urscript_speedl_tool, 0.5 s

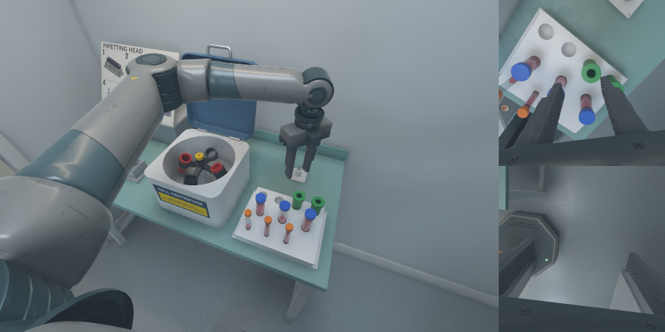R 535 210 104, 0 100 0, 94 0 -35, 128. L 144 479 455, 1 100 -2, 91 0 42, 52. Base. Head 21 45. Camera 689, 0 71 70, 100 0 0

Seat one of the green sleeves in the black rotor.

speedl(in_tool([0.000, -0.001, 0.000, 0.00, 0.00, 0.00]), a=5) # right
rq_move(0) # right
speedl(in_tool([-0.010, 0.012, 0.171, 0.00, 0.00, 0.00]), a=5) # left
rq_move(151) # left
set_base([0.000, 0.000, 0.000])
set_head([0.00, 0.00])
